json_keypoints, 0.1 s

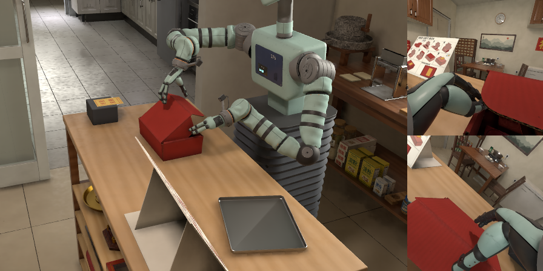R 505 -41 184, -14 17 -98, 99 3 -14, 81, tips 13 -8 104, 18 86 105, 3 86 105. L 495 97 107, 65 -55 -53, -73 -65 -21, 3, tips 18 -31 105, 18 -50 107, 3 -44 104. Base. Camera 1242 1450 877, -45 -77 -46, -87 48 5
{"right": {"points": [522.2, -61.9, 301.2, 455.5, -42.6, 191.2, 555.1, -40.0, 177.3], "thumb": [12.6, -7.7, 104.1], "index": [17.8, 86.0, 105.1], "middle": [3.3, 86.3, 105.0]}, "left": {"points": [417.6, 162.9, 170.3, 486.9, 89.8, 104.1, 504.0, 105.1, 109.2], "thumb": [18.2, -30.9, 104.8], "index": [17.7, -50.0, 107.0], "middle": [3.5, -44.0, 104.2]}, "base": [0.0, 0.0, 0.000]}

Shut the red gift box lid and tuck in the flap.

{"right": {"points": [519.8, -61.1, 293.7, 453.2, -41.2, 183.7, 552.8, -39.5, 169.7], "thumb": [13.2, -7.5, 103.7], "index": [17.7, 85.5, 105.0], "middle": [3.3, 86.4, 104.9]}, "left": {"points": [417.8, 162.9, 170.0, 488.0, 90.5, 104.1, 502.8, 103.8, 108.5], "thumb": [14.6, -38.0, 102.7], "index": [17.8, -40.5, 104.4], "middle": [3.6, -44.1, 104.5]}, "base": [0.1, 0.1, 0.000]}
